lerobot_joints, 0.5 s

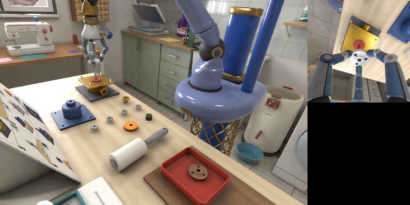R joints 32 32 -14 82 8 67 -41, 446 -346 162, 0 0 -100, 99 -11 0, 43, tips 0 -27 146, 26 16 146, -27 16 147. Torso joints 558. Base. Camera 801 448 410, -60 -64 -48, -75 65 6
{"j1.pos": 32.2, "j2.pos": 32.2, "j3.pos": -14.5, "j4.pos": 81.5, "j5.pos": 8.4, "j6.pos": 67.4, "j7.pos": -41.3, "grip.pos": 30, "thumb_x.pos": 0.0, "thumb_y.pos": -27.0, "thumb_z.pos": 146.4, "index_x.pos": 25.6, "index_y.pos": 15.8, "index_z.pos": 145.8, "middle_x.pos": -26.7, "middle_y.pos": 16.1, "middle_z.pos": 146.6, "t1.pos": 558.4, "forward.pos": 0.0, "left.pos": 0.0, "turn_left.pos": 0.0}

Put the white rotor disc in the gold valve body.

{"j1.pos": 32.2, "j2.pos": 32.9, "j3.pos": -14.3, "j4.pos": 82.7, "j5.pos": 8.6, "j6.pos": 65.5, "j7.pos": -41.5, "grip.pos": 20, "thumb_x.pos": 0.0, "thumb_y.pos": -17.9, "thumb_z.pos": 143.4, "index_x.pos": 10.8, "index_y.pos": 9.6, "index_z.pos": 140.0, "middle_x.pos": -9.8, "middle_y.pos": 8.9, "middle_z.pos": 140.6, "t1.pos": 558.4, "forward.pos": 0.1, "left.pos": 0.0, "turn_left.pos": 0.0}
